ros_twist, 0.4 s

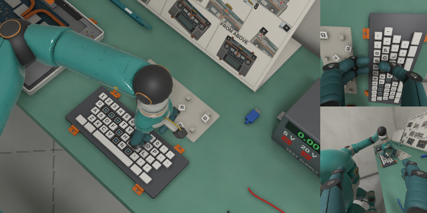R 347 -253 204, 3 99 -10, 95 -6 -31, 126, tips 0 -75 146, 12 74 147, -12 74 147. L 476 114 27, 7 1 -100, -100 3 -7, 17, tips 0 18 131, 12 -17 130, -12 -16 130. Base. Camera 72 -194 1083, 39 28 -88, 66 -75 5

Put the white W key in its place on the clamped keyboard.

right_twist: {linear: {x: 0.000, y: 0.000, z: 0.000}, angular: {x: 0.00, y: 0.00, z: 0.00}}
right_gripper: {position: 0.126}
right_thumb: {thumb_x: 0.000, thumb_y: 0.000, thumb_z: 0.000}
right_index: {index_x: 0.000, index_y: 0.000, index_z: 0.000}
right_middle: {middle_x: 0.000, middle_y: 0.000, middle_z: 0.000}
left_twist: {linear: {x: 0.137, y: -0.039, z: -0.015}, angular: {x: 0.01, y: 0.14, z: -0.59}}
left_gripper: {position: 0.017}
left_thumb: {thumb_x: 0.000, thumb_y: 0.000, thumb_z: 0.000}
left_index: {index_x: 0.000, index_y: 0.000, index_z: 0.000}
left_middle: {middle_x: 0.000, middle_y: 0.000, middle_z: 0.000}
cmd_vel: {linear: {x: 0.000, y: 0.000}, angular: {z: 0.000}}
